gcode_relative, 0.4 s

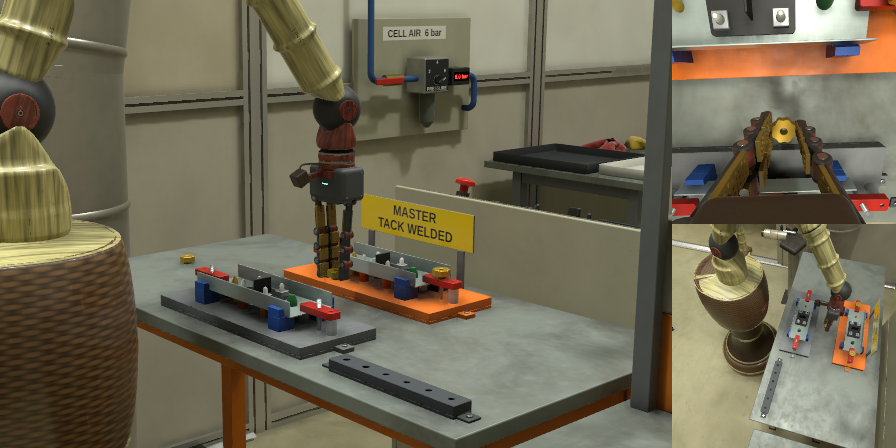R 581 23 75, 0 0 -100, 24 -97 0, 28. Base. Camera -264 -1592 530, 45 87 -20, 89 -46 0

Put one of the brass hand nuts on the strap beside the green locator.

G91 G1 X-39.8 Y-53.9 Z40.1 A-0.3 B-0.8 C26.6 S18.6
